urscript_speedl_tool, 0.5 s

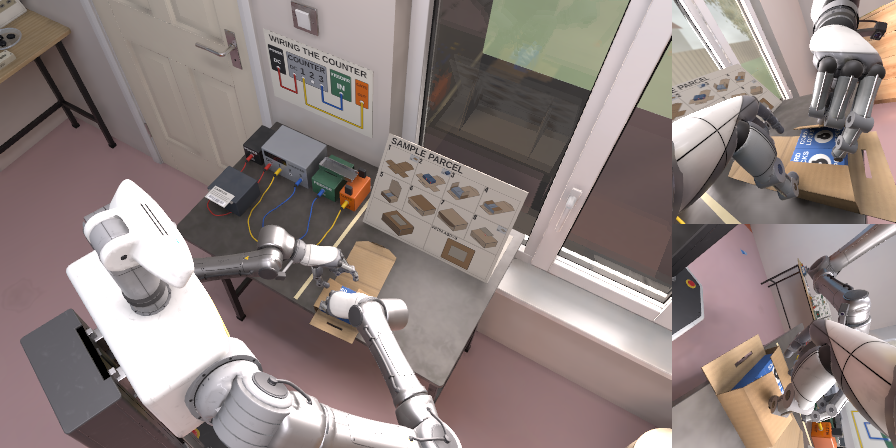R -46 1397 701, -5 85 52, -98 -14 14, 46, tips 12 9 133, 16 94 135, 7 47 80, -11 43 71. L -46 1397 777, 37 91 -18, -93 35 -10, 47, tips 12 -8 130, 16 -94 134, 6 -47 80, -11 -44 71. Base. Camera 1463, -3 82 57, 100 4 0

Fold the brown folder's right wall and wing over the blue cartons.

speedl(in_tool([0.012, -0.007, 0.019, 0.00, 0.00, 0.00]), a=5) # right
rq_move(140) # right
set_thumb([0.000, -0.002, 0.002]) # right
set_index([0.000, 0.000, 0.000]) # right
set_middle([0.000, 0.000, 0.000]) # right
set_ring([0.000, 0.000, 0.000]) # right
speedl(in_tool([0.000, 0.000, 0.000, 0.00, 0.00, 0.00]), a=5) # left
rq_move(117) # left
set_thumb([0.000, 0.000, 0.000]) # left
set_index([0.000, 0.000, 0.000]) # left
set_middle([0.000, 0.000, 0.000]) # left
set_ring([0.000, 0.000, 0.000]) # left
set_base([0.000, 0.000, 0.000])
